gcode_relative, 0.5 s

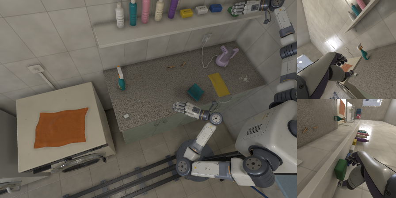R 602 -693 514, 75 -34 -57, 41 91 0, 68, tips 15 5 124, 21 89 125, 4 89 125, -12 89 121, -28 90 109. L 489 95 288, 54 14 -83, -80 -20 -56, 40, tips 25 -38 125, 21 -93 125, 4 -93 126, -12 -94 122, -28 -95 107. Base. Camera 477 565 1196, 20 -38 -90, -77 -63 10

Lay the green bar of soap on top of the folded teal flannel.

T1 G91 G1 X5.4 Y-2.6 Z-9.1
